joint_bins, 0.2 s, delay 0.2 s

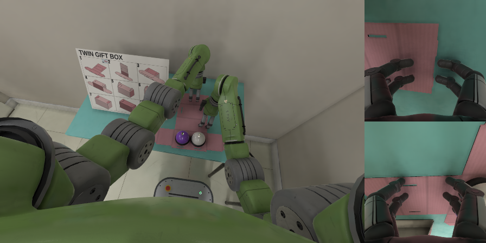R joints -13 -14 62 61 142 135 -34, 478 -55 840, -1 20 -98, -100 -1 1, 81, tips 19 -48 146, 18 49 146, -18 47 147, -18 -47 147. L joints -19 47 20 20 41 -116 -122, 615 7 829, -13 0 -99, 99 1 -13, 42, tips 18 29 131, 18 -29 131, -18 -29 130, -18 29 131. Torso joints 687. Base. Camera 96 8 1513, 45 6 -89, 13 -99 0

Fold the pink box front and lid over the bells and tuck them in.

128 128 128 128 128 128 128 172 128 128 129 128 126 129 128 128 128 128 128 128 128 129 126 128 127 130 127 85 128 128 128 128 128 128 128 128 128 128 128 128 128 128 128 128
